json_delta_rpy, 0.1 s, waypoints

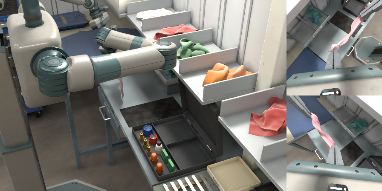R 448 236 275, 41 41 -82, 71 -71 0, 2. L 451 454 275, 30 -30 -91, -71 -70 0, 2. Base. Camera 7 -1286 1191, 28 77 -58, 94 -35 -2

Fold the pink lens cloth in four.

{"right": {"position": {"x": 5.6, "y": 0.8, "z": -10.1}, "grip": 0.00}, "left": {"position": {"x": 5.9, "y": 2.4, "z": -10.4}, "grip": 0.00}, "base": {"forward": -0.1, "left": -0.1, "turn_left": 0.0}}
